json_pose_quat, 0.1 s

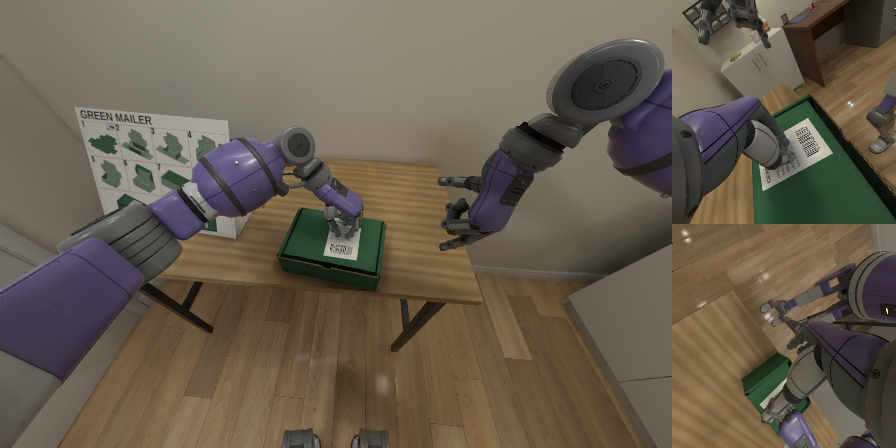R 434 -193 1016, 53 39 -76, -83 3 -56, 72, tips 15 -12 123, 15 106 123, 6 43 74, -10 41 66. L 488 -17 889, -10 0 -99, 21 98 -2, 1, tips 15 -35 124, 16 -58 125, 6 -43 74, -10 -40 66. Base. Head 0 50. Camera 164 0 1309, 64 0 -76, 0 -100 0
{"right": {"position": [0.434, -0.193, 1.016], "rotation": [0.343, -0.692, 0.631, -0.068], "gripper": 0.072, "thumb": [0.015, -0.012, 0.123], "index": [0.015, 0.106, 0.123], "middle": [0.006, 0.043, 0.074], "ring": [-0.010, 0.041, 0.066]}, "left": {"position": [0.488, -0.017, 0.889], "rotation": [0.051, -0.107, -0.993, 0.005], "gripper": 0.001, "thumb": [0.015, -0.035, 0.124], "index": [0.016, -0.058, 0.125], "middle": [0.006, -0.043, 0.074], "ring": [-0.010, -0.040, 0.066]}, "base": [0.000, 0.000, 0.000], "head": [0.001, 0.871]}

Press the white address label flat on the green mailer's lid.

{"right": {"thumb": [0.015, -0.012, 0.122]}, "left": {"position": [0.487, -0.017, 0.895], "rotation": [0.053, -0.107, -0.993, 0.006], "gripper": 0.002, "thumb": [0.015, -0.034, 0.124], "index": [0.016, -0.059, 0.125]}}
